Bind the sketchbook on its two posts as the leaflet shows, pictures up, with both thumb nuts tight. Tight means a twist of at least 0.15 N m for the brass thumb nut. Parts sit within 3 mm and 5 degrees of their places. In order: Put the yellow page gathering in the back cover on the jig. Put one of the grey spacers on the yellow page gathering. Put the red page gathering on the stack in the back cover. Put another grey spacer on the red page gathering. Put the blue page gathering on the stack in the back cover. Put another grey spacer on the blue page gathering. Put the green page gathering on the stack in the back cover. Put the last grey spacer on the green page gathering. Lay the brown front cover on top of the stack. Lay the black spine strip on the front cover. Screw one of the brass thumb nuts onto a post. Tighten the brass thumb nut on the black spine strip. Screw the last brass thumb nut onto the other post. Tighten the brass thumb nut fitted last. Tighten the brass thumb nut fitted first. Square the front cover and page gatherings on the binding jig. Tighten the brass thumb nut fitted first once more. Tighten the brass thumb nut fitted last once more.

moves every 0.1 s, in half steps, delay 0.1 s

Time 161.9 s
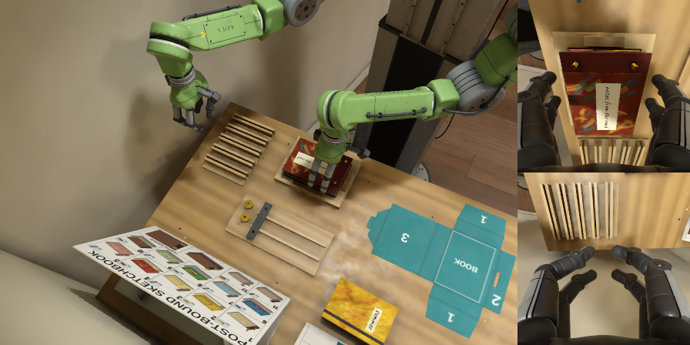C562 R440705394500600500451500413020t519482646i518518647m482518646r482482646e503657438 L522739375498600500451499413122t518569647i518431648m482431648r482569648e598686390

L445460467
L429470458
L421478457r500501500
L423482456
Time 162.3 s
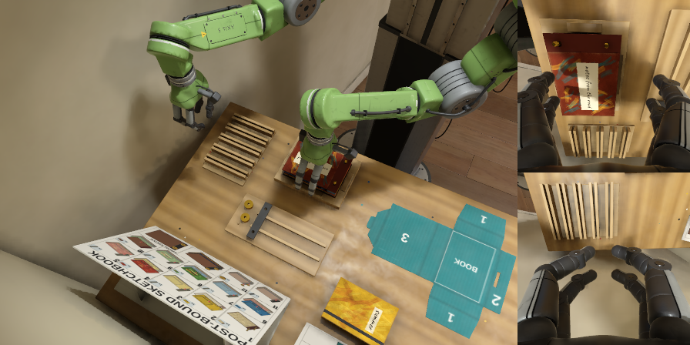C562 R440705394500600500451500413020t519482646i518518647m482518646r482482646e503657438 L512731369500600500452499412126t518571647i518429647m482429647r482570647e586682387

L427482455
L430482457
L431482459
L435484462
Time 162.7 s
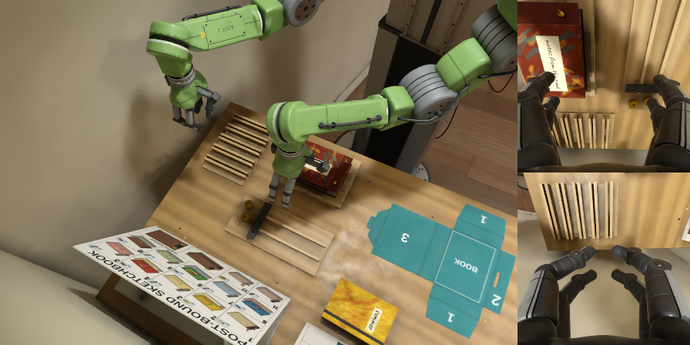C562 R440705394500600500451500413020t519482646i518518647m482518646r482482646e503657438 L496728359501600500452500412126t518571647i518429647m482429647r482571647e569677381

L435488462
L438494465
L443500467
L450502469
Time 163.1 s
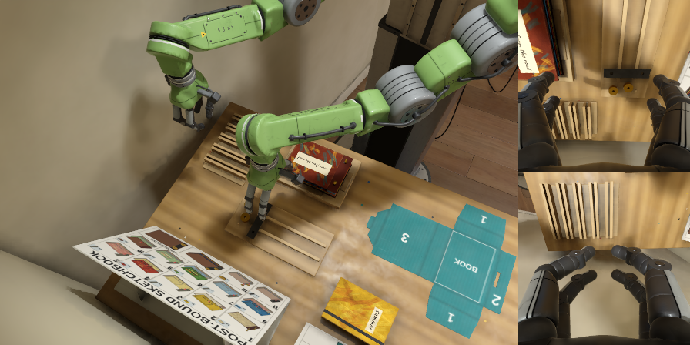C562 R440705394500600500451500413020t519482646i518518647m482518646r482482646e503657438 L482726351501600500452500412126t518571647i518429647m482429647r482571647e555670375

L453500470
L465500478
L479498485
hold
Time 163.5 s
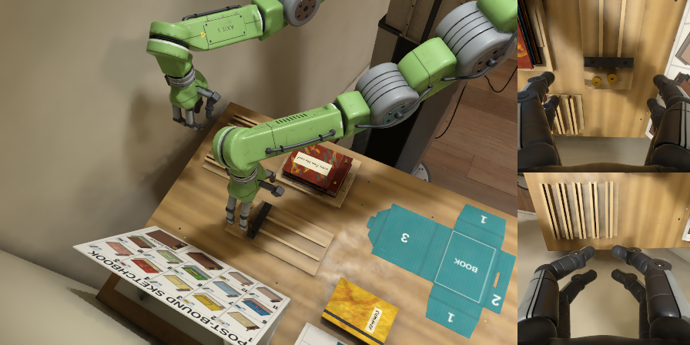C562 R440705394500600500451500413020t519482646i518518647m482518646r482482646e503657438 L472727345501600500452500412126t518571647i518429647m482429647r482571647e545662371

hold
L503498501
hold
hold
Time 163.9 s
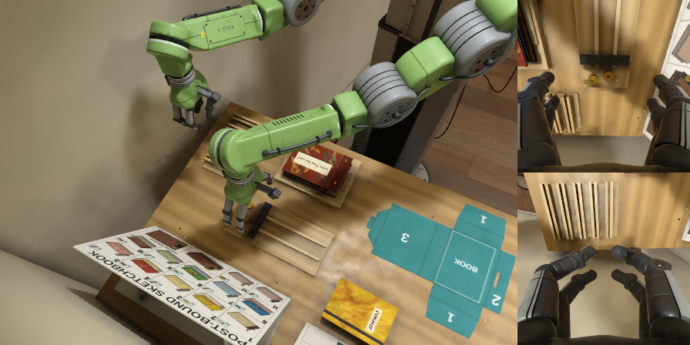C562 R440705394500600500451500413020t519482646i518518647m482518646r482482646e503657438 L471727344500600499452499412126t518571647i518429647m482429647r482571647e544661370

L504500500
R503506501e499504498 L504508500e497510499
R503522501e499518498 L504522500e497524499
R504540500e499538498 L503540501e497536497
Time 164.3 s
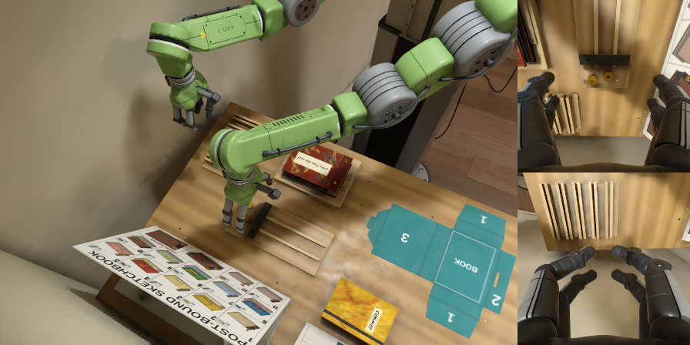C562 R440706394500600500451500413020t519482646i518518647m482518646r482482646e503657438 L471728345500600499452499412126t518571647i518429647m482429647r482571647e544662370

R502550499e498550496 L502552499e495542498
R502556499e499552498 L502556499e497546497
R503550501e499550498 L504550498e497548499
R504546500e499550498 L504546500e497548499
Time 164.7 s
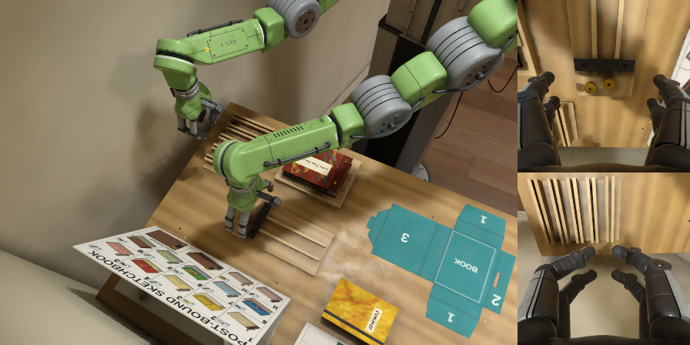C562 R440717394500600500451501413020t519482646i518518647m482518646r482482646e503666438 L471739344500600499452499412126t518571647i518429647m482429647r482571647e544670370

R504544500e497548497 L505544502e497548499
R504538500e497544497 L503538503e497546499
R503522501e497530497 L503524501e497534499
hold
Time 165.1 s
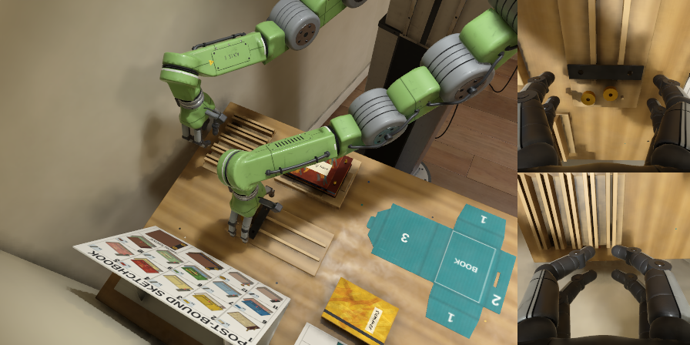C562 R440726394500600500451500413020t519482646i518518647m482518646r482482646e503676438 L471748345500600499452499412126t518571647i518429647m482429647r482571647e544681370

hold
hold
hold
hold
L504508500t500496500i500503500m500503500r500496500
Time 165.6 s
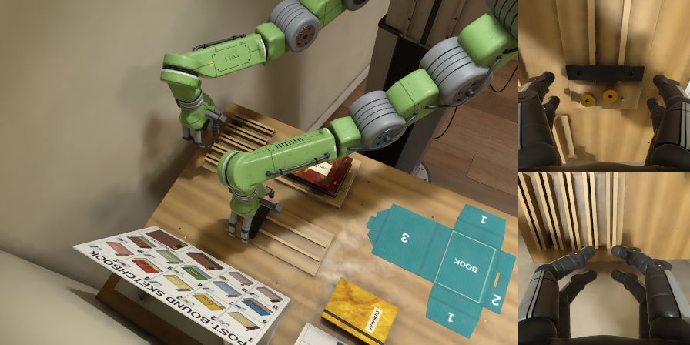C562 R440726394500600500451500413020t519482646i518518647m482518646r482482646e503678438 L471748345500600499452499412126t518571647i518429647m482429647r482571647e544683370

L504518500t500495502i500506502m500506502r500494502
L506524500t500498500i500501500m500501500r500499500
L506520500t500499500i500502500m500502500r500498500
L506512500t500494501i500510502m500509502r500491502
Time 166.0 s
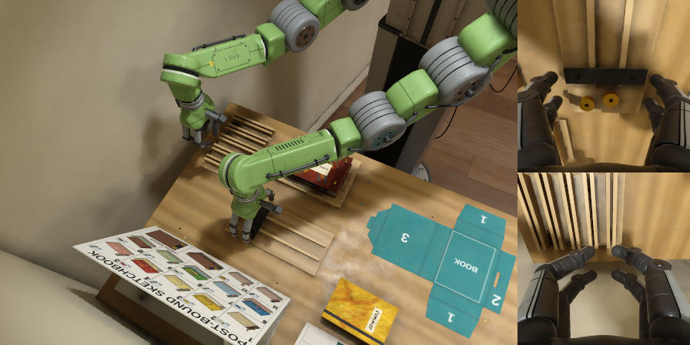C562 R440726394500600500451500413020t519482646i518518647m482518646r482482646e503678438 L471751345500600499452499412118t518567648i518433648m482433648r482567648e544683370

L504504500t500501500i500499500m500499500r500501500
Lt500496501i500506501m500506501r500494501
Lt500503499i500495498m500496498r500504498
hold
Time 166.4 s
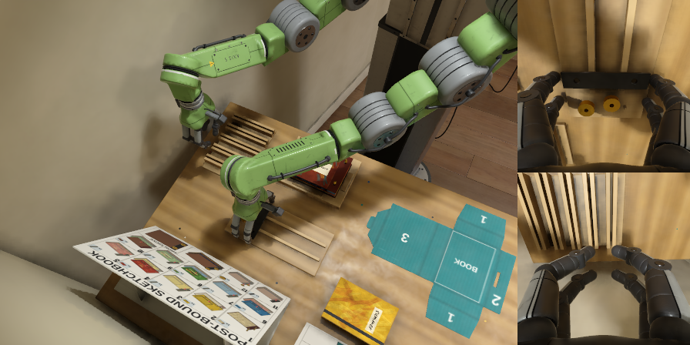C562 R440726394500600500451500413020t519482646i518518647m482518646r482482646e503678438 L471753344500600499452499412113t518565648i518436648m482436649r482564649e544684370

hold
hold
L504498498
hold
hold
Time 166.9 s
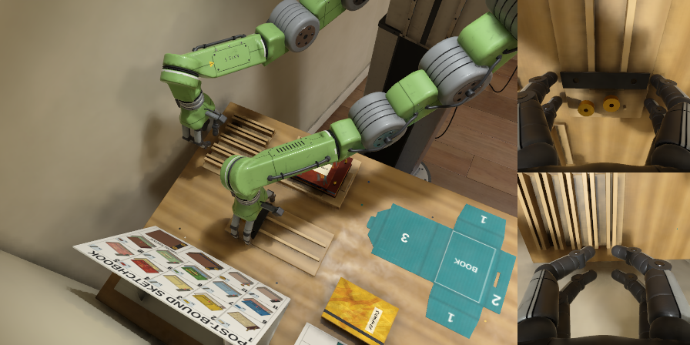C562 R440726394500600500451500413020t519482646i518518647m482518646r482482646e503678438 L471753344500600499452499412118t518567647i518433647m482433647r482567647e544684370

hold
Lt500496501i500506502
hold
Li500505501
Lt500498500i500503500
Lt500498500
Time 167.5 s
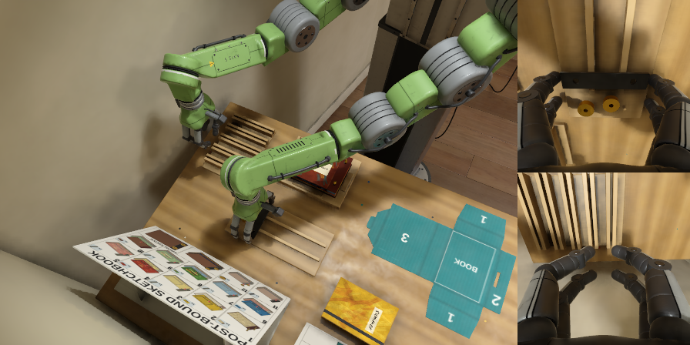C562 R440726394500600500451500413020t519482646i518518647m482518646r482482646e503678438 L471753344500600499452499412110t518564648i518438648m482433647r482567647e544684370

Lt500498500i500502500
Lt500498500i500503500
hold
Li500503500
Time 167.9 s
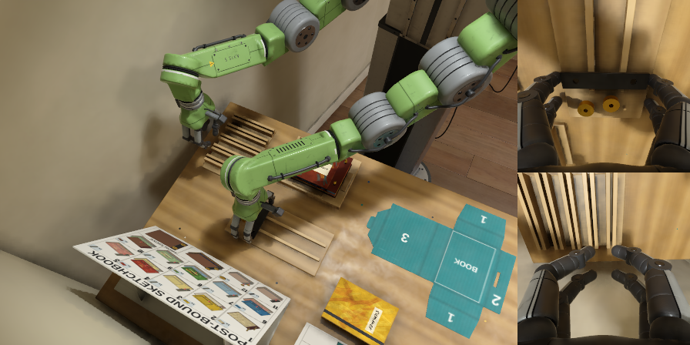C562 R440726394500600500451500413020t519482646i518518647m482518646r482482646e503678438 L471753344500600499452499412107t518562648i518439648m482433647r482567647e544684370

Lt500498500
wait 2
L504496500
L504492500
L504488498
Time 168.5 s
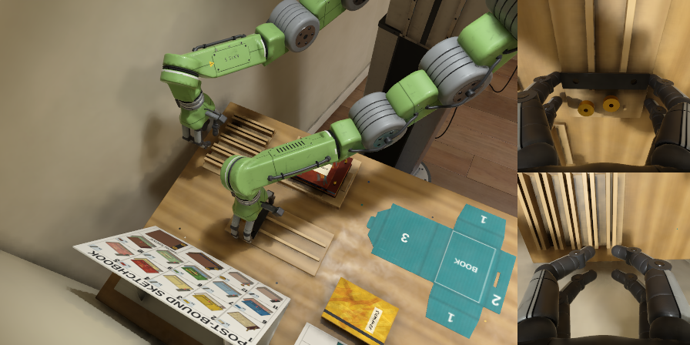C562 R440726394500600500451500413020t519482646i518518647m482518646r482482646e503678438 L472753344500600499452499412106t518562647i518440647m482433647r482567647e544684370

L504482500
L509468505
L515452509500502500500
L530444514
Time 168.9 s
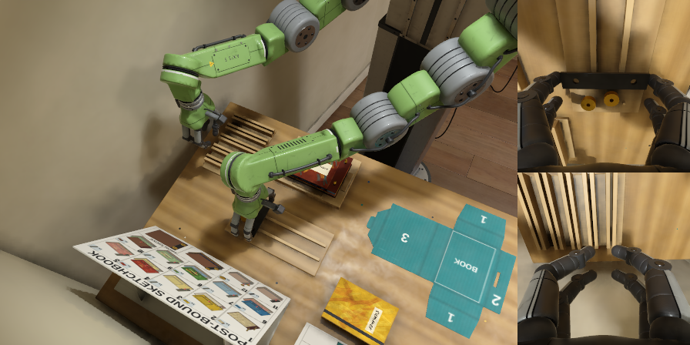C562 R440726394500600500451500413020t519482646i518518647m482518646r482482646e503678438 L472748345499600499452499412106t518562647i518440647m482433647r482567647e545684371

L543442519
L558450526
L569460530
L577476535
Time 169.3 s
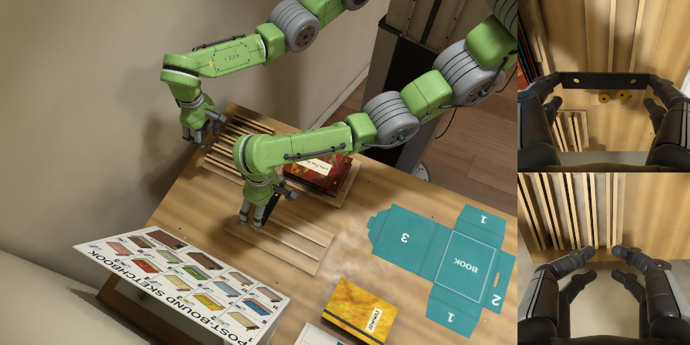C562 R440726394501600500451500413020t519482646i518518647m482518646r482482646e503678438 L481737349499600499452498413106t518562647i518440647m482433647r482567647e552688374

L579488539
L581496540
L583498539
L583502539
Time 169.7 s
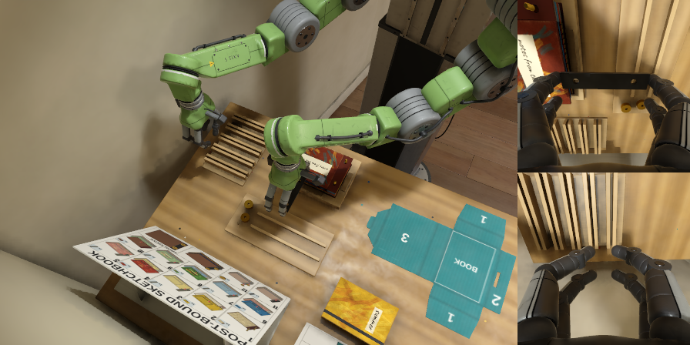C562 R440726394501600500451500413020t519482646i518518647m482518646r482482646e503678438 L497735356499600499452498413106t518562647i518440647m482433647r482567647e566693379

L583504539
L583504539
L583504537
L581502540
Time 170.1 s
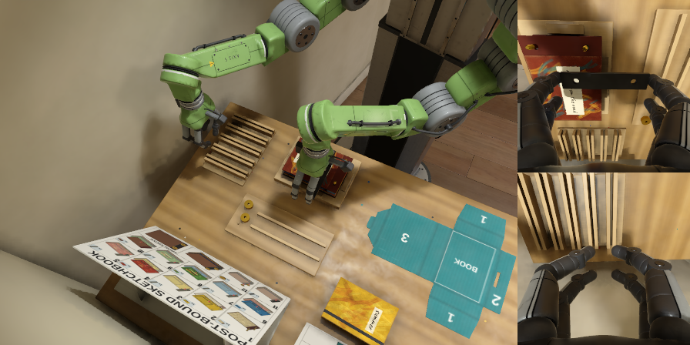C562 R440726394500600500451500413020t519482646i518518647m482518646r482482646e503678438 L513735364499600499452498413106t518562647i518440647m482433647r482567647e582697385

L578500541
L556506535
L530516525
L511520515
